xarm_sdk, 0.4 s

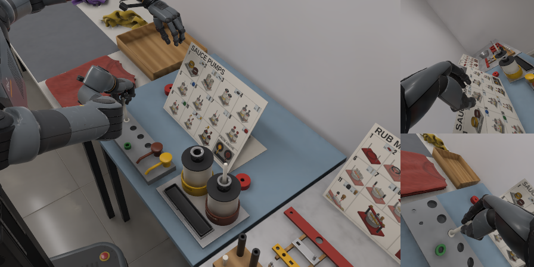R 388 320 981, 0 0 -100, 77 64 0, 2, tips 17 35 123, 24 53 125, 6 55 124, -13 40 65. L 595 315 1203, 18 -32 -93, -46 81 -37, 34, tips 16 -21 124, 26 -72 125, 6 -72 125, -13 -40 66. Base. Camera 295 -784 1967, 23 63 -74, 94 -35 0
right.set_servo_cartesian([388.4, 319.8, 980.9, 179.9, -0.1, 129.6])
right.set_gripper_position(22)
right.move_thumb(16.9, 35.0, 123.5)
right.move_index(24.0, 52.8, 124.6)
right.move_middle(5.6, 55.1, 124.4)
right.move_ring(-13.2, 40.5, 65.1)
left.set_servo_cartesian([595.2, 315.4, 1203.5, -158.2, 0.0, -150.4])
left.set_gripper_position(303)
left.move_thumb(16.5, -21.3, 123.6)
left.move_index(25.8, -71.7, 124.7)
left.move_middle(5.6, -72.3, 124.6)
left.move_ring(-13.1, -40.3, 66.2)
base.move(0.0, 0.0, 0.0)

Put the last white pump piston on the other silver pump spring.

right.set_servo_cartesian([388.5, 320.1, 983.9, 179.9, -0.1, 129.6])
right.set_gripper_position(0)
right.move_thumb(18.2, 47.5, 119.5)
right.move_index(23.0, 45.8, 122.6)
right.move_middle(5.6, 49.6, 121.9)
right.move_ring(-13.2, 40.4, 61.2)
left.set_servo_cartesian([595.2, 315.3, 1203.6, -158.2, 0.0, -150.4])
left.move_thumb(16.6, -20.6, 123.6)
left.move_index(25.9, -72.2, 124.8)
left.move_middle(5.6, -72.4, 124.6)
left.move_ring(-13.3, -40.5, 66.2)
base.move(0.1, 0.0, 0.0)
